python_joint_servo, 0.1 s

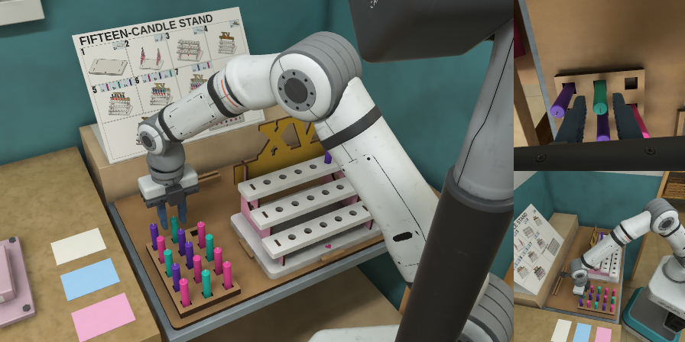R joints -49 38 92 0 50 26, 442 445 886, 0 0 -100, 40 -91 0, 29. Torso joints 455. Base. Camera -337 339 1609, 79 -7 -61, -8 -100 1
arm.servo_j([-0.863, 0.665, 1.598, -0.004, 0.876, 0.449])
arm.gripper.move(0.029)
torso.move(0.455)
base.move(0.000, 0.000, 0.000)

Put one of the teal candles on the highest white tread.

arm.servo_j([-0.860, 0.674, 1.604, -0.002, 0.857, 0.445])
